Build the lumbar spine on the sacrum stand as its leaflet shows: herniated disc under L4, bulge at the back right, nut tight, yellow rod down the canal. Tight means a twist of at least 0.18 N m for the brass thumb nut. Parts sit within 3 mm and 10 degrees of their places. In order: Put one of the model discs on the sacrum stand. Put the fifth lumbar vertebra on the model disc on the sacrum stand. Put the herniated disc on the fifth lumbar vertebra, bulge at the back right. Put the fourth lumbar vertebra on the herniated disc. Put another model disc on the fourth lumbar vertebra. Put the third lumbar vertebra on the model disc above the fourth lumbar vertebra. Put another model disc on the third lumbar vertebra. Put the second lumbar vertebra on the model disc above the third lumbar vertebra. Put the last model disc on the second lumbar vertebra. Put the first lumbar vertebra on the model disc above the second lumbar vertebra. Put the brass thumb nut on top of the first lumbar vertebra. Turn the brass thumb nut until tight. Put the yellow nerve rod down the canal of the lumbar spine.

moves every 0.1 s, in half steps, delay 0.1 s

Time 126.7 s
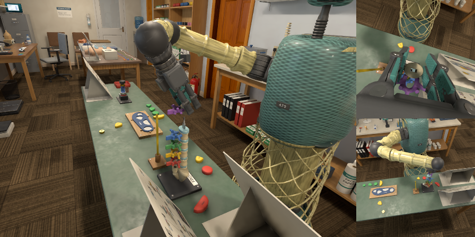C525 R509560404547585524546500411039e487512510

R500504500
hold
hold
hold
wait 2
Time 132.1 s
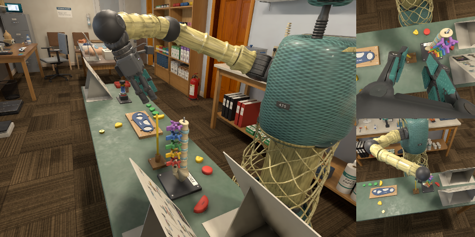C525 R472556418542589518501519402043e487508521

R428518560518562523500
R432524556518564525500
R433526554516564524500
R436528553515566522500
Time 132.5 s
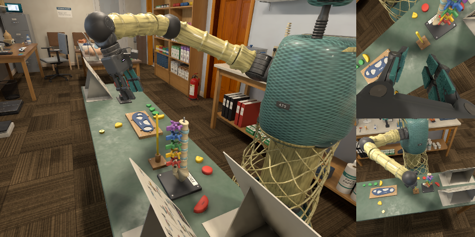C525 R456560431533593514453529416043e488506532

R438532554515568522500
R441534555513568521500
R444538554513568521500
R444542554511568520500
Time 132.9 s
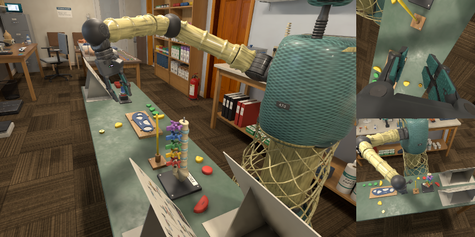C525 R442567443525596509415526454043e489506542

R443546552509568519500
R445548551508568517500
R447550551506568516500
R450550555506568516500
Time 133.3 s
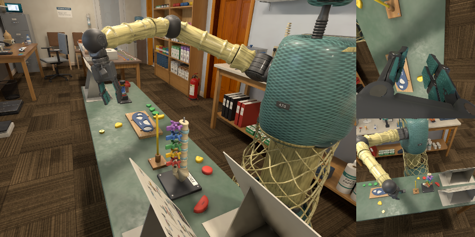C525 R430577455516599506401516504043e490507549

R450552559504568515500
R448554560503566514500
R445560561501562513500
R443566562499560513500
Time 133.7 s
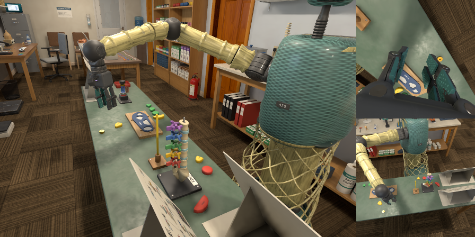C525 R419588468508600504415505552043e490510556

R444572565498556510500
R442574569499548508500
R445576568499538506500
R452576560499526506500
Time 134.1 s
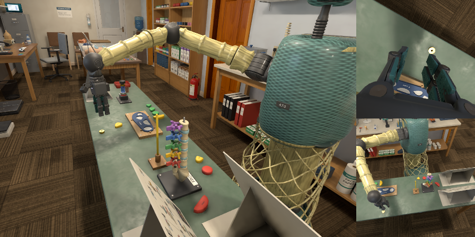C525 R408602480503600501440501580043e490517562

R464574548498514504500
R481566529499506502500
R492554514
R498536504
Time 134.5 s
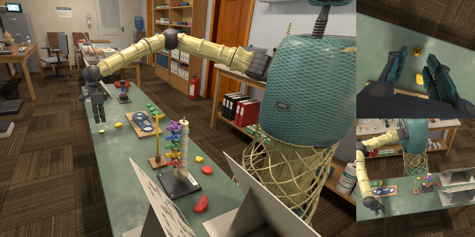C525 R398620493501600500455500589043e488524563

R500520500
R501508498
hold
R503498499
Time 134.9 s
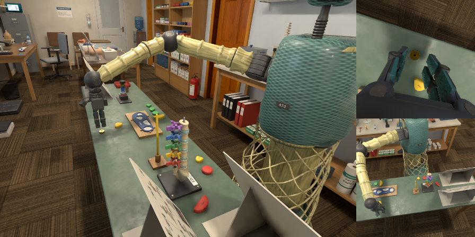C525 R397626493500600500455500589043e487527562

hold
hold
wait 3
R503510497
R505526498
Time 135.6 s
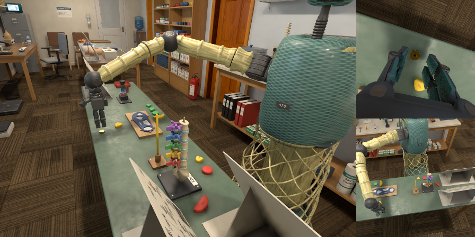C525 R397626493500600500455500589043e487527562

R504538500
R503540499
R501530498
R503518499
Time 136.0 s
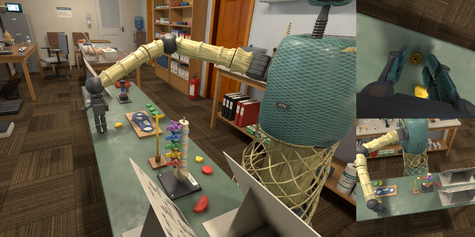C525 R398634493500600500455500589043e486530561

R503508499
hold
hold
R500498500500500500475
hold
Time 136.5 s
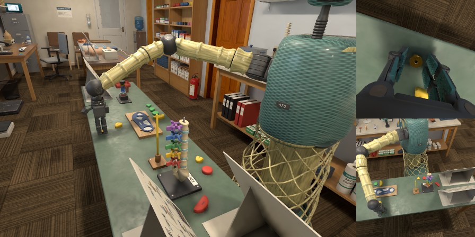C525 R398636493500600500455500589043e486531560

hold
R503498499
hold
hold
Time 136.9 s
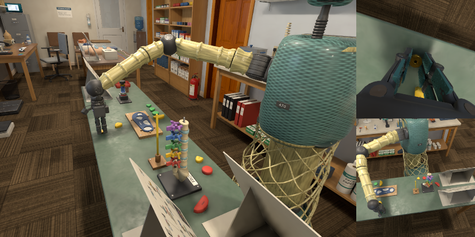C525 R398636493500600500455500589025e486531560

hold
R501498498500500500490
hold
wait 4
R503472499
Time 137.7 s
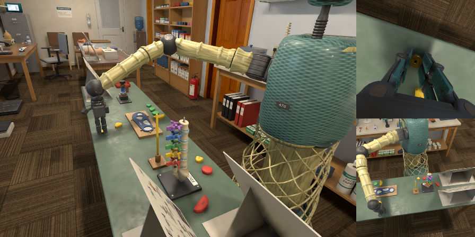C525 R398636493500600500455500589025e486531560

R509444495
R524416480500494500500
R541402465500488500500
R555398454500474500500
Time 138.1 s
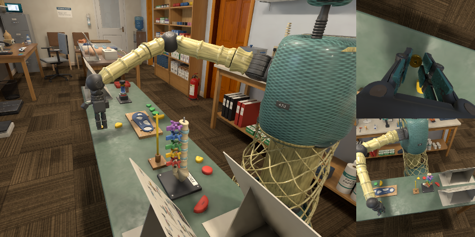C525 R400626492500600500453500589025e488526563

R564404452501462498500
R564410452503450499500
R560416452503442499500
R560422452501436498500
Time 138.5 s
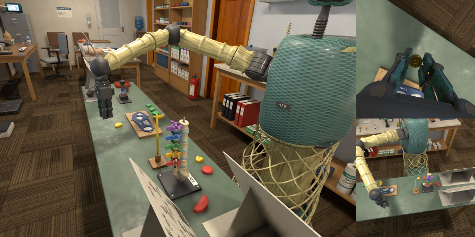C525 R412605482499600500432499573025e492517567

R560426452501432498500
R560428452501430498500
R557432453501428498500
R556432452501426498500
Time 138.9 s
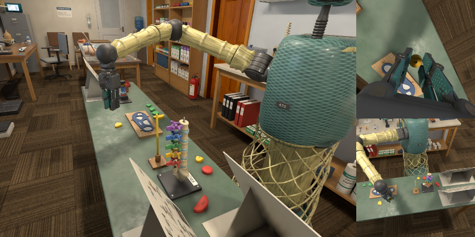C525 R423591473499600500408499539025e494511568

R554436456501424498500
R551440457501424498500
R550442456501424498500
R551444457501424498500
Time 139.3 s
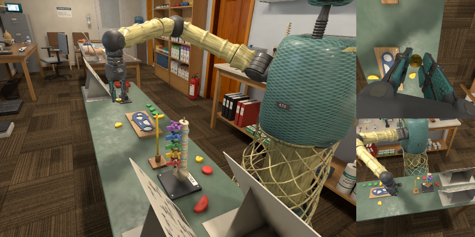C525 R435577463499600500401499484025e495506566

R553444458500424500500
R554446460500424500500
R557448459501424498500
R557450453501426498500
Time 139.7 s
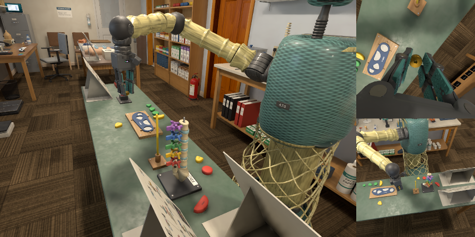C525 R447564453499600500431499428025e495502563

R556452450501426498500
R559456449500426500500
R562458448500424500500
R562460446501426498500e495490461
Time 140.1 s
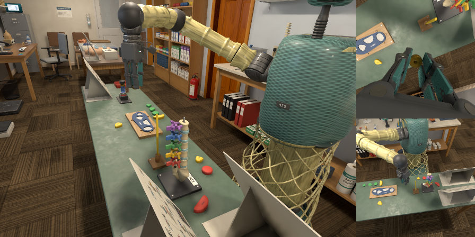C525 R459553442499600500480500402025e495498557

R567462442501428498500
R571472437500430500500
R577480433500432500500
R582490431501434498500
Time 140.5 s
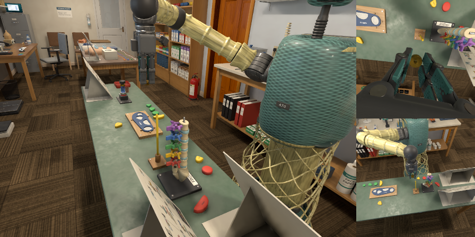C525 R473546430499600500534501406025e495495548

R586498428499438497500
R587512424498446499500
R589524425498456499500
R579536434500468500500
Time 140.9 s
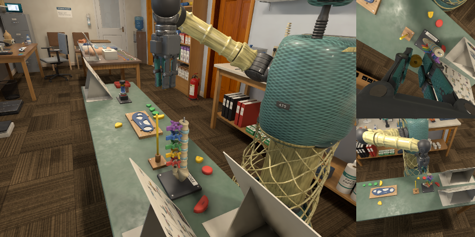C525 R489545416500600501570501428025e494493534

R565548445500480500500
R541558465
R520560485498498499500
R506548496
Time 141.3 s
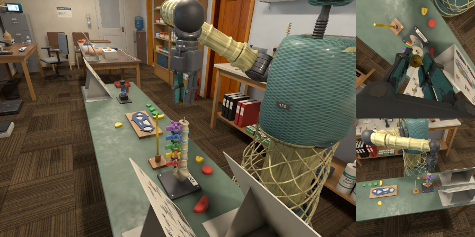C525 R505555402499600501583501445025e493494522

R502530501
R502514501
hold
hold
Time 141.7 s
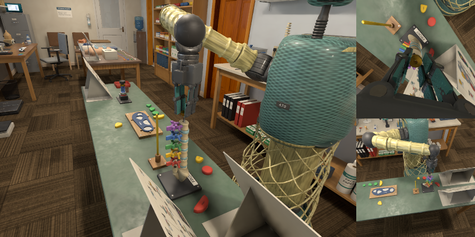C525 R506563402499600500584500445025e492497521

hold
hold
hold
R499500502
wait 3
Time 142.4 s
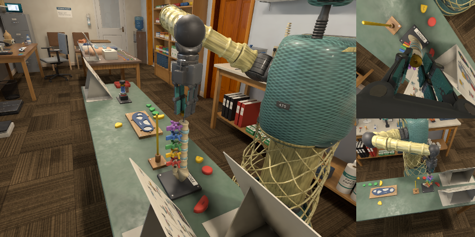C525 R506563402499600500583501445025e492497521

hold
R500502500
R499504502
R501506503
R502508501
R500510500
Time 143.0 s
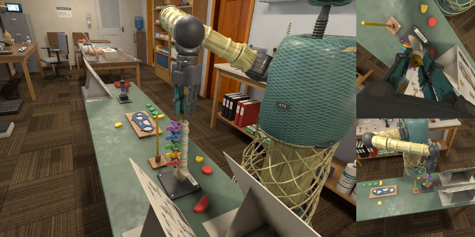C525 R506564402499600500583501445025e492497522

R500512500
R500514500
R500512500
R500510500
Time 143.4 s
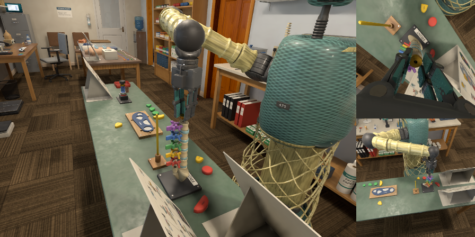C525 R506566402499600500583500445025e491498521

R500508500
R500500500500500500500
hold
hold
hold
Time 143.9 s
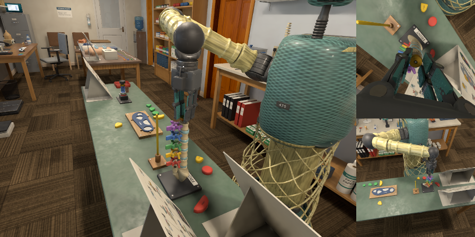C525 R506568402500600500583500445025e491499521

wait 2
R499500502500528500500
R501502503500558500500
R502502501500584500500
R502502501501600498500
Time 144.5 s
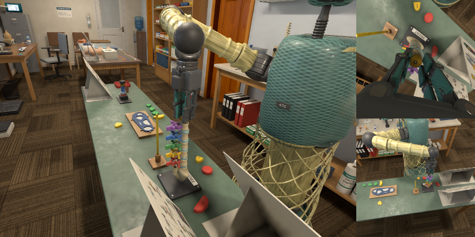C525 R506568402500600500570500429025e492497521

R502502501501606498500
R502504501500606500500
R502504501500606500500
R502504501500608500500
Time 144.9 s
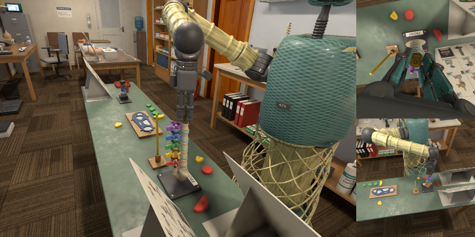C525 R506568402500600500502500400025e495490521

R502504501502608501500
R502504501502608501500
R502504501500608500500
R502504501500608500500
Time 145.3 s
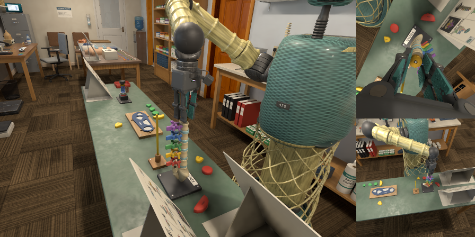C525 R506568402500600500430500429025e500482519

R502504501500608500500e535452485
R502504501500608500500
R502504501502608501500
R502504501503608499500
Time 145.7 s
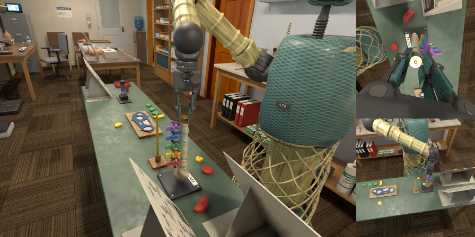C525 R506568403500600499400500501025e507472517

R500504500502606501500e548448475
R500504500502606501500
R500504500502608501500
R500504500502608501500e563446466
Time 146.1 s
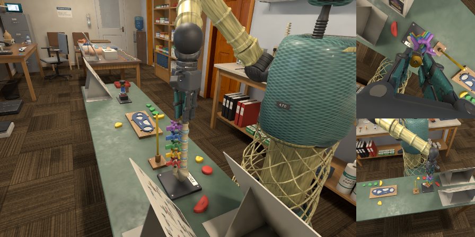C525 R506568403501600500438500578025e516462512

R500504500501608503500
R502504501501608503500
R502504501502608501500
R501504503502606501500e574458449
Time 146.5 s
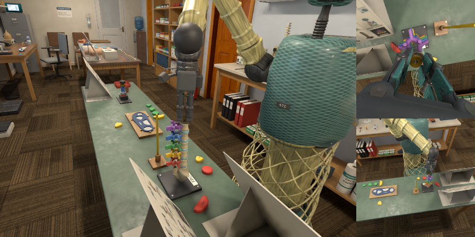C525 R506568403500600499504501600025e529452505

R502504501502606501500
R500504500502604501500
R499504502502586501500e543482466
R499504502502562501500e509498489
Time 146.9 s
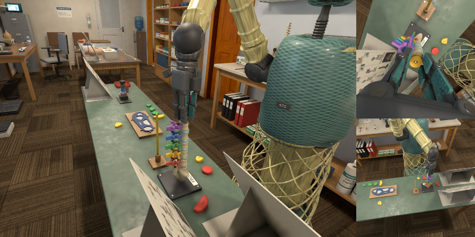C525 R506568402500600499573501568025e544444496

R501504503503532499500
hold
R501504503502502501500
hold
